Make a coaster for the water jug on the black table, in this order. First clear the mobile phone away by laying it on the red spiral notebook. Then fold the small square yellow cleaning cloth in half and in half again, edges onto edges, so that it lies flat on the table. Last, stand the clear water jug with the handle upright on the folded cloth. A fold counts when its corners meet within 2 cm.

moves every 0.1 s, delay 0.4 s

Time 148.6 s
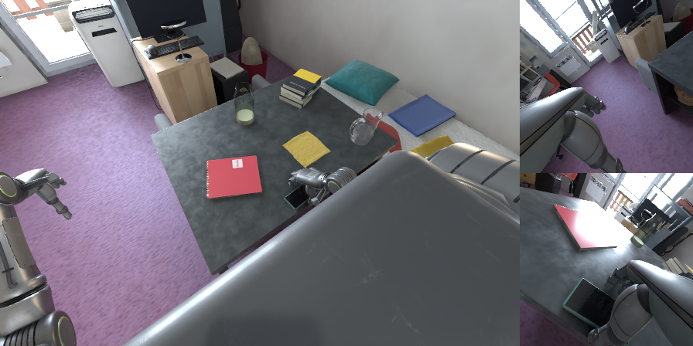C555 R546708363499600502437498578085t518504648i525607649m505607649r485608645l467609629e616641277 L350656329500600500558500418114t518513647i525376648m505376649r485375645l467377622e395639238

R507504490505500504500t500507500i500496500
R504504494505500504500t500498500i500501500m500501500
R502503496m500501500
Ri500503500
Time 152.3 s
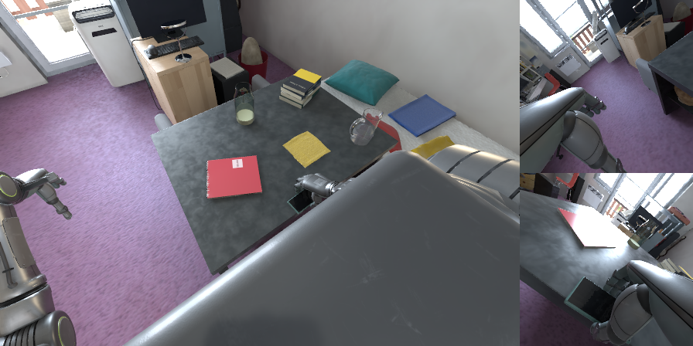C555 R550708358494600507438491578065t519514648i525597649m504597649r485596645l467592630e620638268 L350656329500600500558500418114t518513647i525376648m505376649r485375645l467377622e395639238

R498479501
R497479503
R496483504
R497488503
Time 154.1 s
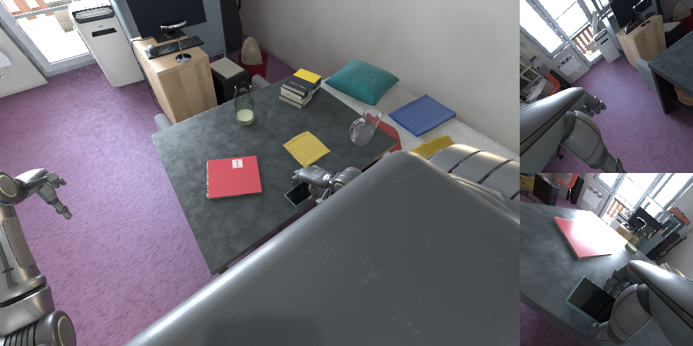C556 R545699361495600506438492578065t518513648i525596649m505596649r485594645l467592630e620638274 L350656329500600500558500418114t518513647i525376648m505376649r485375645l467377622e395639238

R435492522
R434492522499499499500
R434492522
R434491522
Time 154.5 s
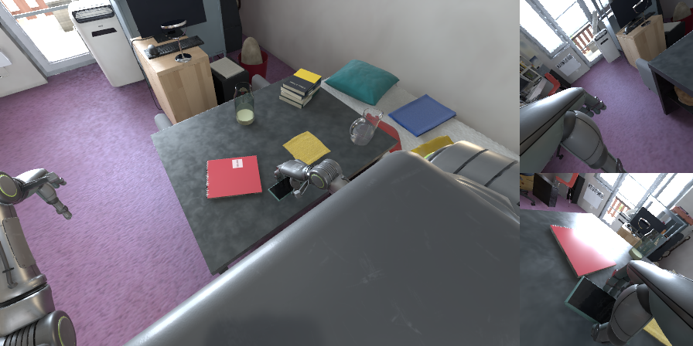C556 R527697367496600505438494578065t517513648i525595649m505596649r485594645l467592630e602649281 L350656329500600500558500418114t518513647i525376648m505376649r485375645l467377622e395639238

R435492522499500499500
R436492522t502521498
R437493521
R442496519500499499500
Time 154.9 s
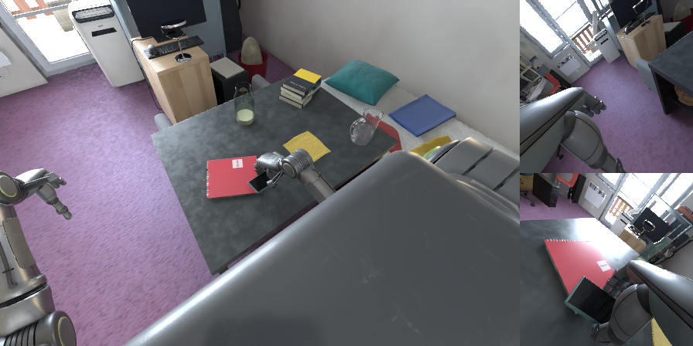C556 R506696375497600503437496578065t517513648i525595649m505596649r485594645l467592630e580656290 L351656329500600500558500418114t518513647i525376648m505376649r485375645l467377622e396639237

R456507514
R472519509
R487524504
R495522501
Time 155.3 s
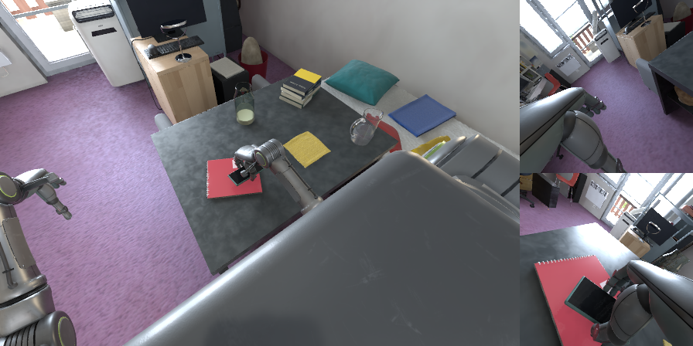C556 R486694382498600502437498578065t518513648i525596649m505596649r485594645l467592630e558657298 L351656329500600500558500418114t518513647i525376648m505376649r485375645l467377622e396639237

R500518499
R501515499
R501510499
hold
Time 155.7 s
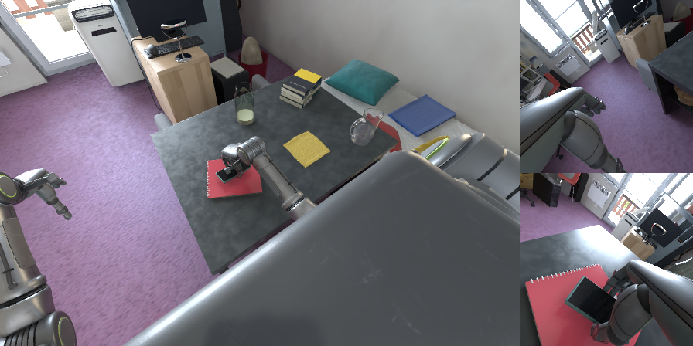C556 R474698386499600501436499577065t518513648i525596649m505596649r485594645l467592630e547656302 L351656329500600500558500418114t518513647i525376648m505376649r485375645l467377622e396639237

hold
hold
Rt501516499i500492500m500495499
Rt500505500i500497500m500498500
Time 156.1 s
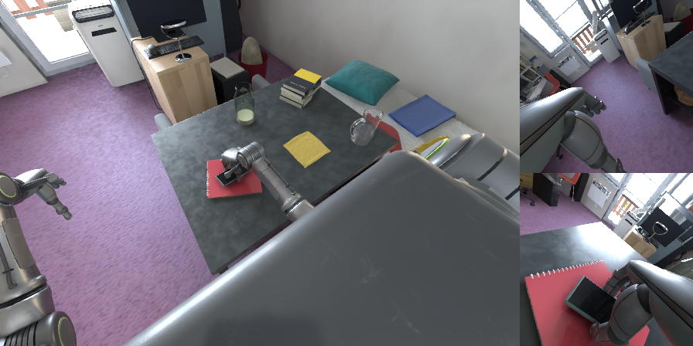C556 R474704386499600502436498577065t518513648i525596649m505596649r485594645l467592630e546656301 L351656329500600500558500418114t518513647i525376648m505376649r485375645l467377622e396639237

Rt500499500i500500499m500501500r500501500
Ri500501500l500501500
Rt500499500m500501500r500502500l500502500
Rt500499500i500501500m500501500
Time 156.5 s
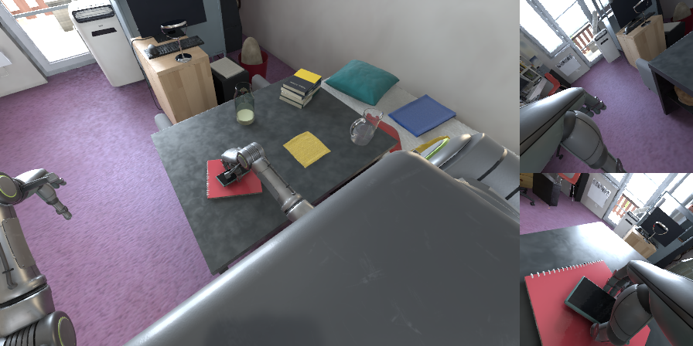C556 R473704386499600502436498577065t518513648i525596649m505596649r485594645l467592630e546656301 L351656329500600500558500418114t518513647i525376648m505376649r485375645l467377622e396639237

Rt500496500i500503500m500503500r500503500l500504500
Rt500493500i500507500m500506500r500508500l500508500
Rt500489500i500509500m500509500r500512500l501510500
Rt499489500l501509499
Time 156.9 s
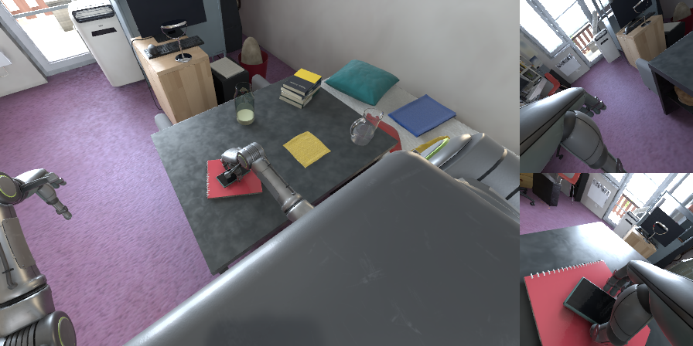C556 R473704386499600502436498577068t518512648i525598649m505598649r485595645l467593630e546656301 L351656329500600500558500418114t518513647i525376648m505376649r485375645l467377622e396639237

Rt499492499
R501500499
R501499499t500499499l500501500
R501492499t500501500
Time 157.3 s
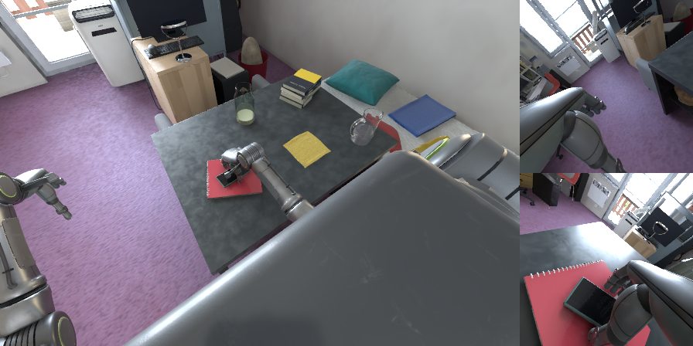C556 R474704386499600502436498577084t518504648i525606649m505606649r485606645l467604630e546656301 L351656329500600500558500418114t518513647i525376648m505376649r485375645l467377622e396639237

R500484499t500502500l500501500
R500478500t500504501l500503499
R500478500
R501484500t500503500
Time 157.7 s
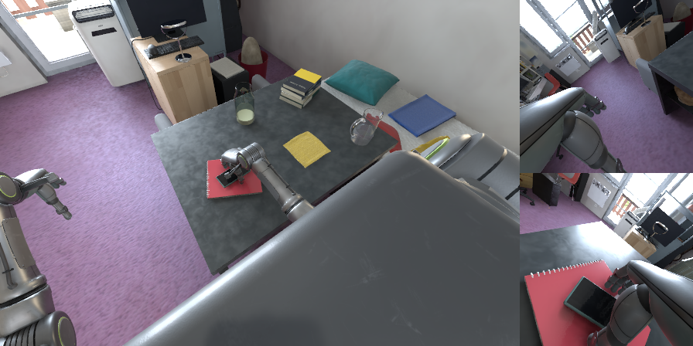C556 R474704386499600502436498577091t518499647i525608649m505608649r485608645l467607629e547656301 L351656329500600500558500418114t518513647i525376648m505376649r485375645l467377622e396639237

hold
hold
R500498499
R500498499
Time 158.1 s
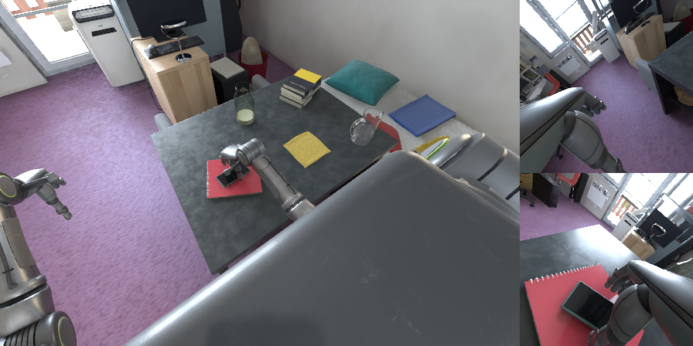C556 R474698386499600502436498577087t518503648i525608649m505608649r485608645l467610629e547656302 L351656329500600500558500418114t518513647i525376648m505376649r485375645l467377622e396639237

hold
R501498500t500503500i500498500m500498500r500498500l500494502
R507498504t500507500i500494500m500495500r500495500l500491501
R515498510500501500500t500510500i500491500m500492500r500492500l500489501
R527497518t500511500i500490500m500490500r500490500l500490500
R537496526t500511500i500490500m500489500r500489500l500490500
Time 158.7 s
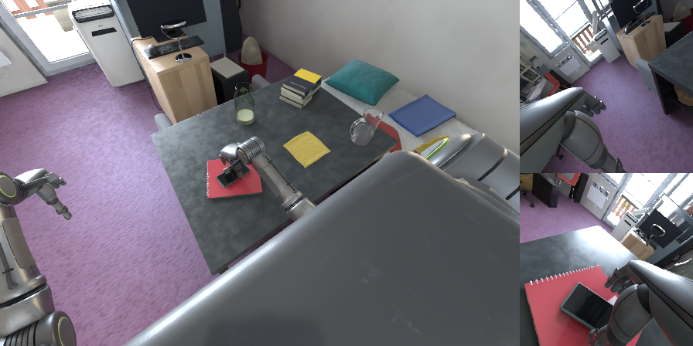C556 R474697386499600502436498577086t518504648i525608649m505608649r485608645l467610628e547656302 L351656329500600500558500418114t518513647i525376648m505376649r485375645l467377622e396639237

R546494532500501500500t500511500i500490500m500489500r500489500l500490500
R552493537500502500500t500509500i500489500m500489500r500489500l500490500
R554493539t500509500i500489500m500490500r500490500l500496500
R556492540t500509500i500494500m500494500r500495500l500495500
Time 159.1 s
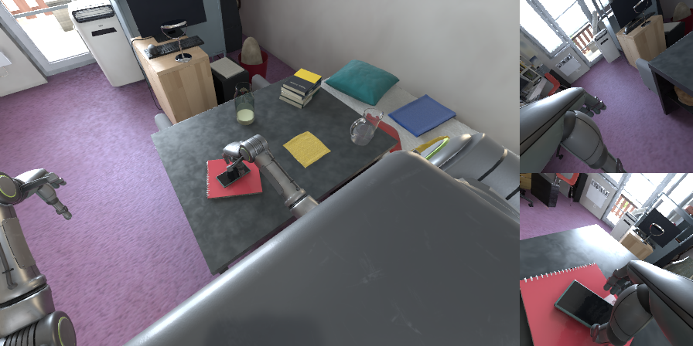C556 R477697389499600502437498578067t518514648i525598649m505599649r485599645l467597630e550655305 L351656329500600500558500418114t518513647i525376648m505376649r485375645l467377622e396639237

R556492540500502500500t500502500i500496500m500494500r500495500
R556492540t500502500i500497500r500496500
R556492539500502500500i500499500m500499500
R556492539t500509498i500495499m500498499
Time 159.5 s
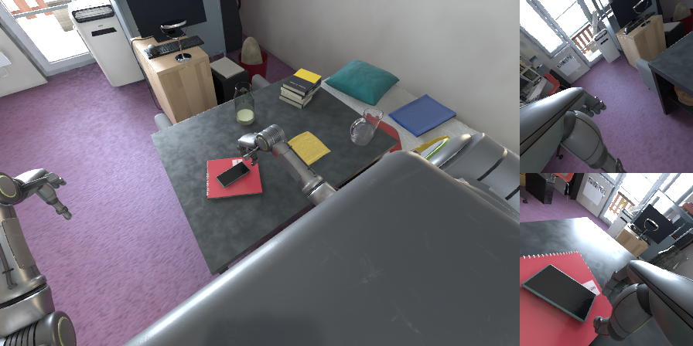C556 R493695400499600502438498578040t518526648i525584649m505585649r485585645l467585630e564651314 L351656329500600500558500418114t518513647i525376648m505376649r485375645l467377622e396639237

R556492540500502500500t500501500i500499500m500499500
R555492540t500501500i500499500m500498500
R555492540501502500500t500506499i500497499m500497499
R555492539501502500500t500499500i500501500m500500499
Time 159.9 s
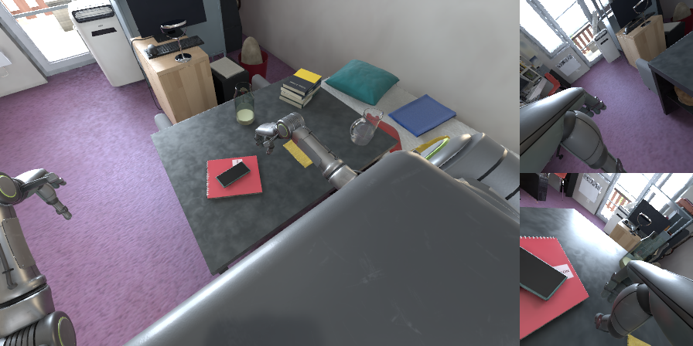C556 R510693413499600501439498579031t518531648i525580649m505579649r485580645l467582630e579643324 L351656329500600500558500418114t518513647i525376648m505376649r485375645l467377622e396639237

R552492537t500497501m500502500
R548492533501502500500i500502501m500502501
R539493527
R529494519
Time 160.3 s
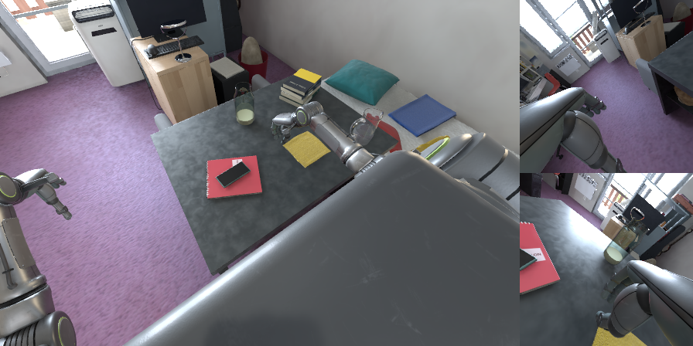C556 R528691426499600501440499580024t518535647i525577649m505577649r485579645l467582630e589634333 L351656329500600500558500418114t518513647i525376648m505376649r485375645l467377622e396639237

R517496511
hold
R503498501
hold
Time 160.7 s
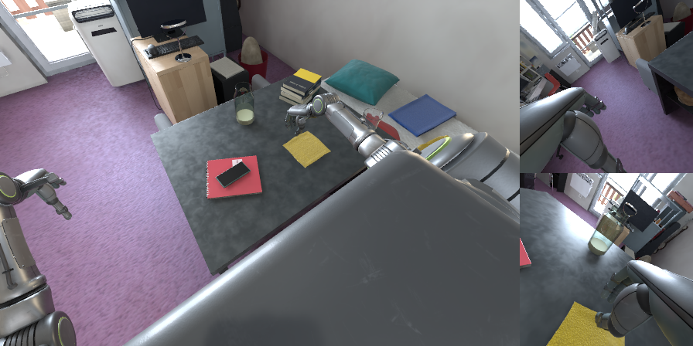C556 R544690438499600501442498581028t518532648i525579649m505579649r485579645l467582630e594626340 L351656329500600500558500418114t518513647i525376648m505376649r485375645l467377622e395639237

hold
hold
R499507498
R499516499500501500500
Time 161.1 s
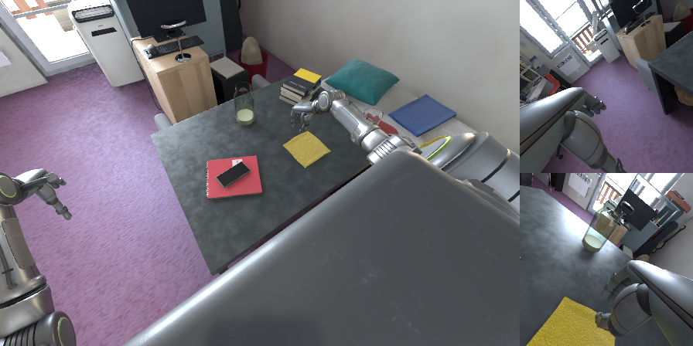C556 R548689441499600501442498582028t518532648i525578649m505579649r485579645l467582630e595624341 L350656329500600500558500418114t518513647i525376648m505376649r485375645l467377622e395639237

R499528499
R500534500
R500535499
R500531498
R500525498
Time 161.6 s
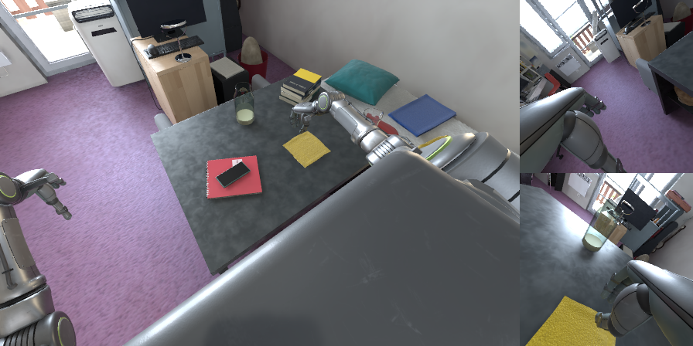C556 R548691441499600501442498582028t518532648i525578649m505579649r485579645l467582630e594624341 L350656329500600500558500418114t518513647i525376648m505376649r485375645l467377622e395639237

R499519498
R500511499
hold
R500502498t500501500
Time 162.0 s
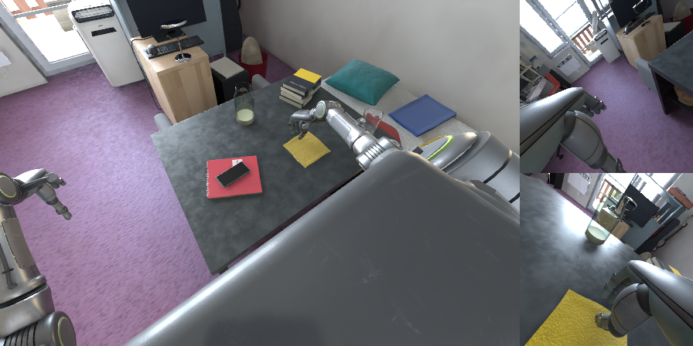C556 R548702441499600501443498582028t518532648i525578649m505579649r485579645l467582630e588627342 L351656329500600500558500418114t518513647i525376648m505376649r485375645l467377622e395639237

Rt499501500
hold
Rt499502500
Rt499503500i500498500m500498500r500498500l500498500
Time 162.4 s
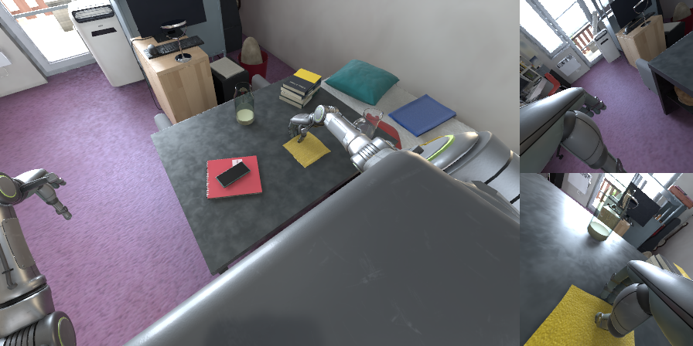C556 R548707442499600501443498582029t518532648i525578649m505579649r485579645l467582630e585628343 L351656329500600500558500418114t518513647i525376648m505376649r485375645l467377622e396639237

Rt500506500i500495500m500495500r500495500l500495500
Ri500495500m500495500r500495500l500495500
Rt500501500i500495500m500495500r500495500l500495500
Ri500495500m500495500r500495500l500494500
Ri500494500m500495500r500495500l500494500
Ri500494500m500494500r500495500l500494500
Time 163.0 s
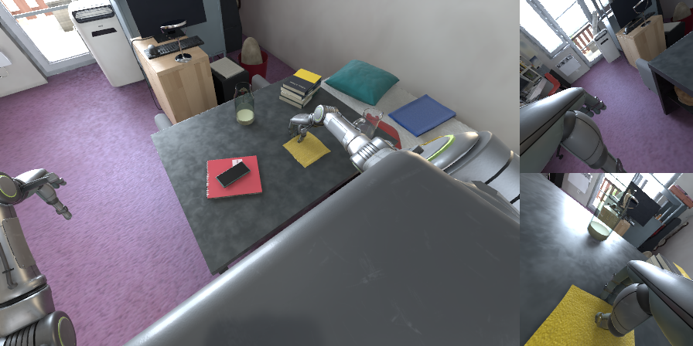C556 R548707442499600501443499582026t518533648i525576649m505576649r485577645l467580630e585628343 L351656329500600500558500418114t518513647i525376648m505376649r485375645l467377622e396639237

Ri500494500m500494500r500495500l500494500
Ri500494500m500494500r500495500l500494500
Ri500494500m500494500r500495500l501494500
Ri500493499m500494500r500495500l501494500
